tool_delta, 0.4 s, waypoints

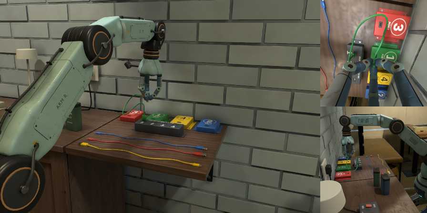R -44 245 1052, -7 100 3, 68 2 73, 2, tips 0 -9 147, 7 7 147, -7 4 145. Base. Camera 1159, 0 26 97, 100 -1 0

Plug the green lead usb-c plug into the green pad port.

R485517545500501494498t500506497i494493496m503498498
